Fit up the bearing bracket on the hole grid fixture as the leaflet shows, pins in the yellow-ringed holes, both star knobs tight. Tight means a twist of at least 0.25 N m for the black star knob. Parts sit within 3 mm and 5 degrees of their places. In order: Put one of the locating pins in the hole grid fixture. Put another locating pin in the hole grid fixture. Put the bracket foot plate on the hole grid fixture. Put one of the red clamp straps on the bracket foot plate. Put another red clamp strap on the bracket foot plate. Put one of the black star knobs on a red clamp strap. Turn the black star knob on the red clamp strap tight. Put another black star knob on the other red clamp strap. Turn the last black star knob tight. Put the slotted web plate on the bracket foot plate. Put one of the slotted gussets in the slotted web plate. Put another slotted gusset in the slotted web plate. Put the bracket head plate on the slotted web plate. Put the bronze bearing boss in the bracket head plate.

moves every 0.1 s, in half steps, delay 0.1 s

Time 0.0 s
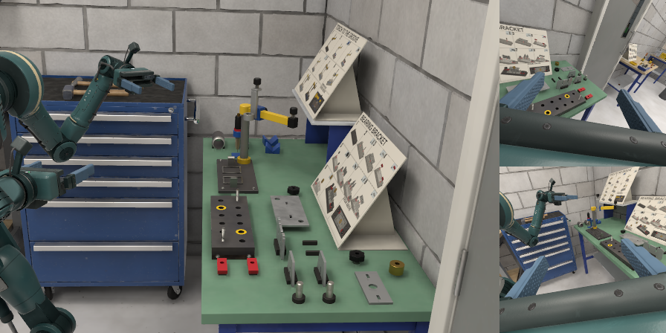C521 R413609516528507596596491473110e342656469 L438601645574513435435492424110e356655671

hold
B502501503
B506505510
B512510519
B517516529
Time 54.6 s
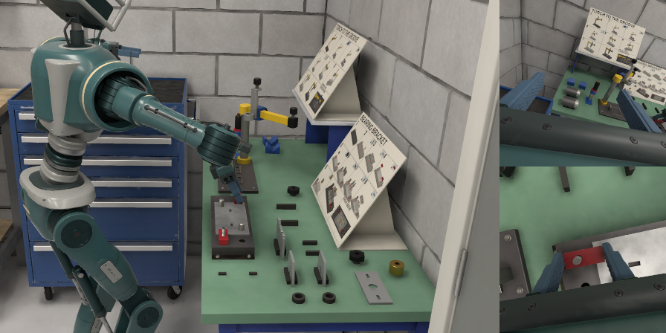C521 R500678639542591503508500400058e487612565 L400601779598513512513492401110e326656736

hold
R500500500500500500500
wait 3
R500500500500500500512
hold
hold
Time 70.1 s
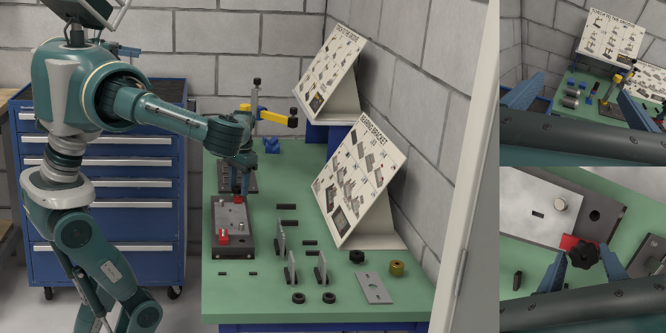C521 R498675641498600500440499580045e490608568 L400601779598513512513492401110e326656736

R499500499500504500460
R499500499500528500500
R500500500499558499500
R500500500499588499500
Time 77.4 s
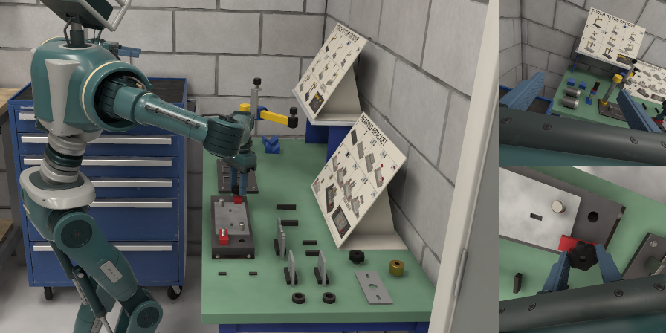C521 R498675641498600500441499581039e490608568 L400601779598513512513492401110e326656736

R501500499499558499500
R501500499497588500500e500496497
R500500497496606499500
R500500497496614499500
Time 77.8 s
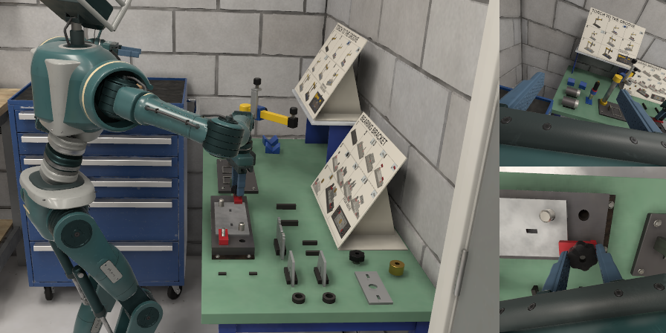C521 R498675641498600500476499597039e489608567 L400601779598513512513492401110e326656736

R500500497494616500500
R500500497494616500500
R499500499493616502500
R499500499493616502500
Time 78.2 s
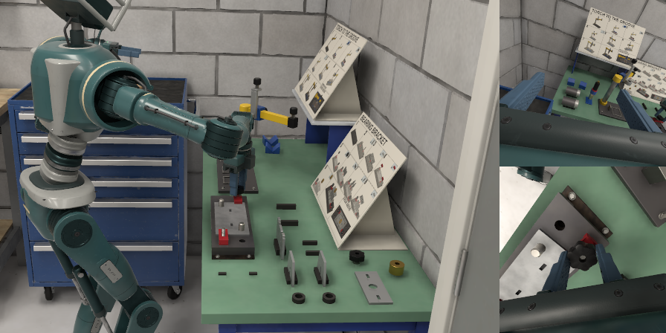C521 R498675641499600502557499582039e489609566 L400601779598513512513492401110e326656736

R499500499493616502500e505502510
R499500499494618503500
R499500499494618503500
R497500500494616503500
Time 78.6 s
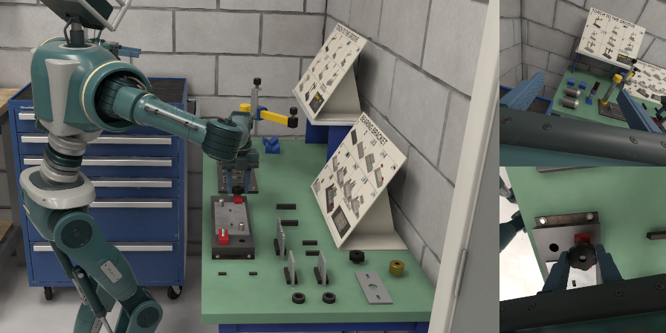C521 R498675641500600501599500511039e489610567 L400601779598513512513492401110e326656736

R499500501494616503500
R499500501497616503500e502500504
R499500501497616500500
R500500503497616500500
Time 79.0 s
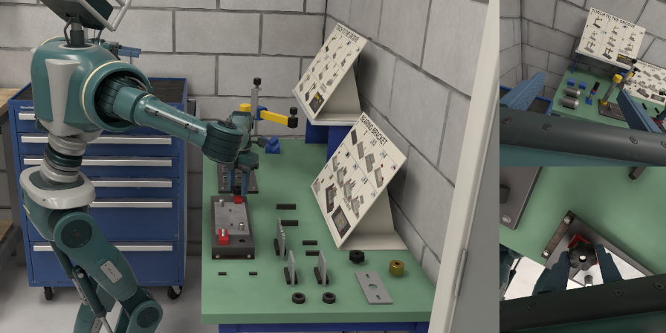C521 R498675641499600500573501432039e489611567 L400601779598513512513492401110e326656736

R501500501497616500500
R501500501496616499500
R501500501494616500500
R501500501494616500500e503502506
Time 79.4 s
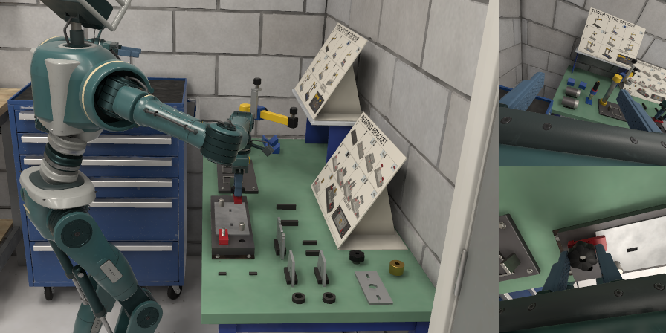C521 R498675641498600501507501400039e488612567 L400601779598513512513492401110e326656736

R501500501494616500500
R503500500494618500500
R503500500493614502500
R503500500493598502500
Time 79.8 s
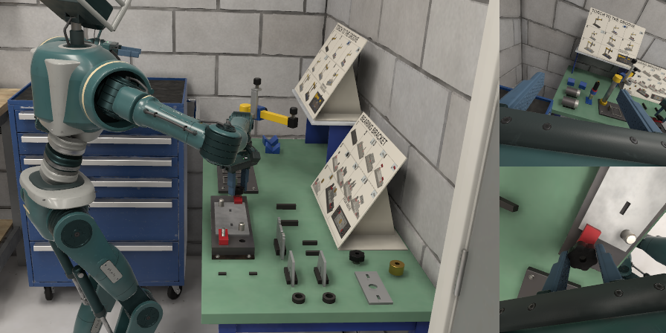C521 R498675641499600502429500429039e488612566 L400601779598513512513492401110e326656736

R503500500494576503500
R503500500497542503500
R503500500497516503500
hold
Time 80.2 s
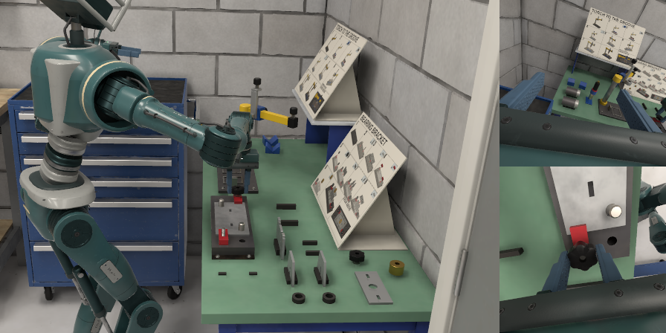C521 R498675641499600500401499488039e488614567 L400601779598513512513492401110e326656736

hold
R500500500500500500500
hold
hold
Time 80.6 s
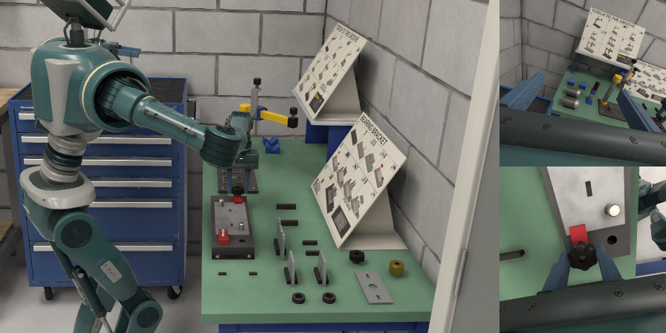C521 R498675641499600500401499490039e488614567 L400601779598513512513492401110e326656736

hold
R500500500500500500513
hold
hold
hold
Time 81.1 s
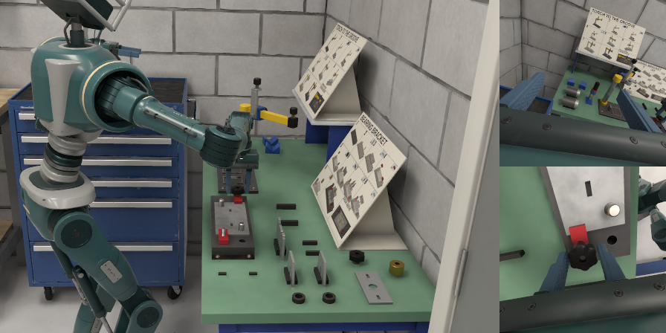C521 R498675641499600500401499490049e488614567 L400601779598513512513492401110e326656736

R500500500500496500500
R500500500500474503500
R503500500500448503500
R503500500500420503500
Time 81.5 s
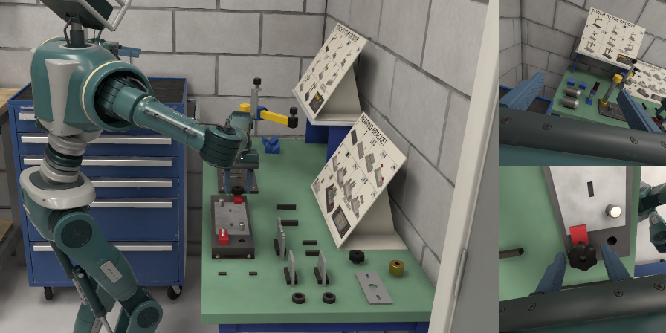C521 R498675641499600500402499482052e488614567 L400601779598513512513492401110e326656736

R500500500501398501500
R500498500503386500500
R501498499503384500500
R501500499503384500500
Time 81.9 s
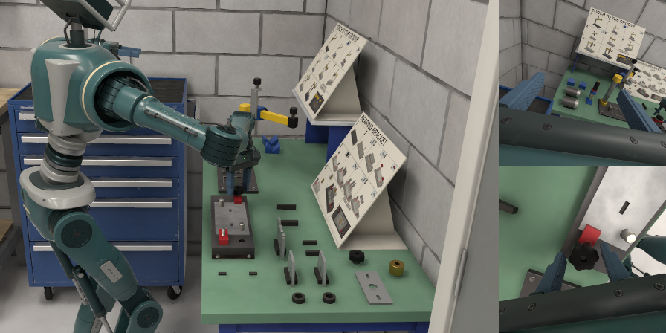C521 R498675641498600500436498423052e488613567 L400601779598513512513492401110e326656736

R500502500503384503500e503490500
R500500500503382503500
R501498501503384500500
R500500500503384500500
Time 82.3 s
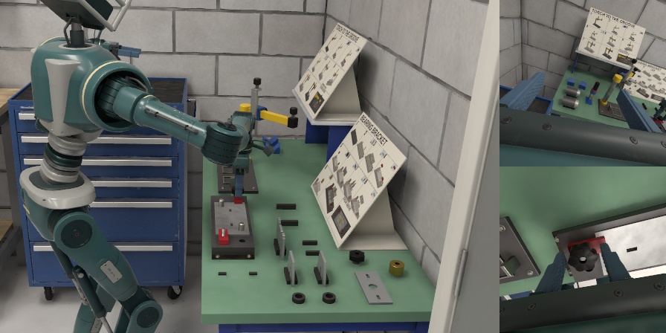C521 R498675641498600499517500401052e489612567 L400601779598513512513492401110e326656736

R500500500503384500500
R500500500504384501500
R500500500504384501500
R500500500503384500500e503490503
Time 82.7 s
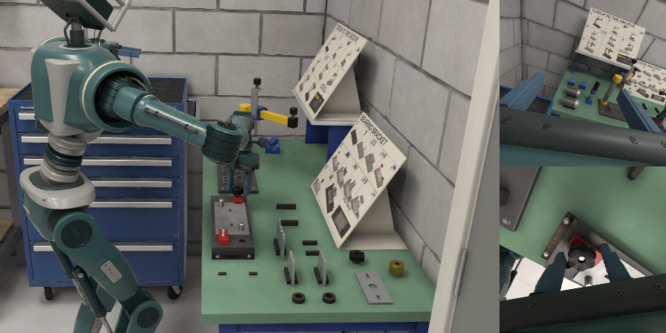C521 R498675641498600500585501448052e489611567 L400601779598513512513492401110e326656736

R500500500501384501500
R500500500501384501500
R500500500503382500500
R500500500503382500500
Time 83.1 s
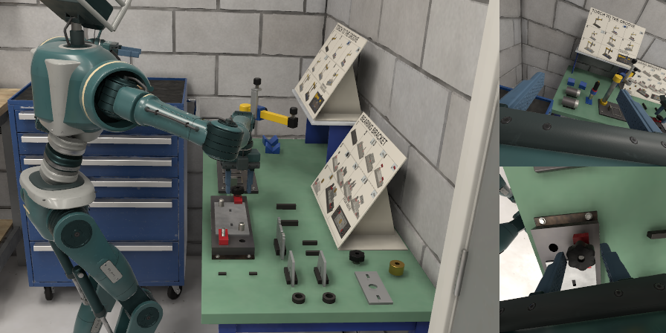C521 R498675641498600499598502520052e489610568 L400601779598513512513492401110e326656736

R500500500501384501500
R500500500501384501500
R500500500503384503500
R500500500503384503500e503490503
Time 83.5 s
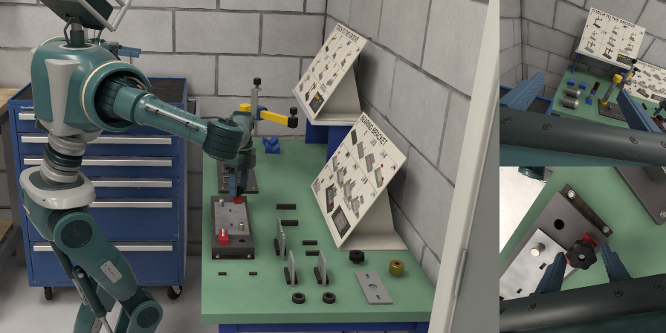C521 R498675641499600499539501592052e489610568 L400601779598513512513492401110e326656736

R500500500503386500500
R501500501503400500500
R500500500501418501500
R500500500500450500500
